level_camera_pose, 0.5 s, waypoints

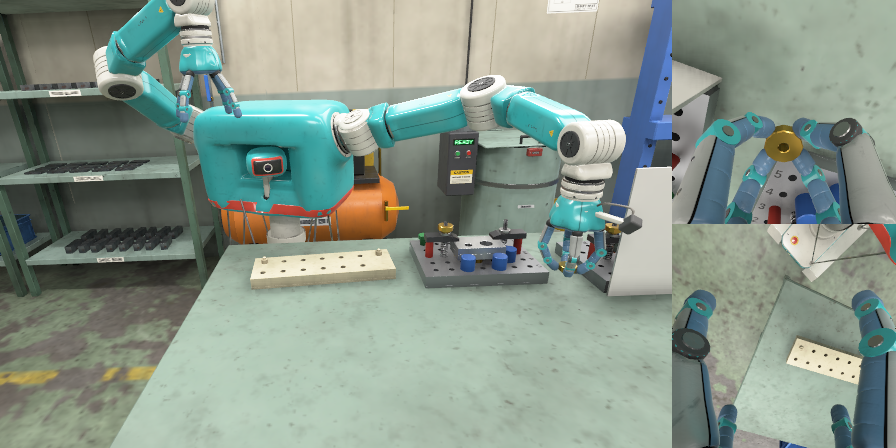R -271 75 863, 0 100 0, 93 0 -36, 126, tips 0 -73 123, 72 0 123, 0 72 123, -72 0 123. L 392 338 627, 0 100 -1, -40 -1 -92, 24, tips 0 19 123, 19 0 123, 0 -18 123, -18 0 123. Base. Camera 395, -1 36 93, 100 4 0
R432519466500600500593500464126t500500500i500500500m500500500r500500500 L598585407500600499460499408024t500500500i500500500m500500500r500500500 B500500500

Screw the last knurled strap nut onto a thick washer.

L590569420500600500483500402009t500490495i485500493m500513494r514500493
